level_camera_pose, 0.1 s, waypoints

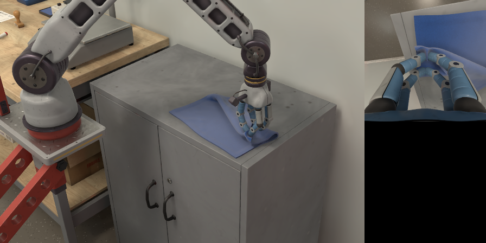R 169 795 1178, 2 100 1, -61 0 79, 0, tips 18 -4 147, 18 12 147, -18 4 147, -18 -4 147. Base. Camera 1748, -3 54 84, 100 5 0
R542699545502600501439500579000t500500500i500500500m500500500r500500500 B500500500

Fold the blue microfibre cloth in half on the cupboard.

R539702541505600504440500580000t500533477i500454467m500455463r500545463
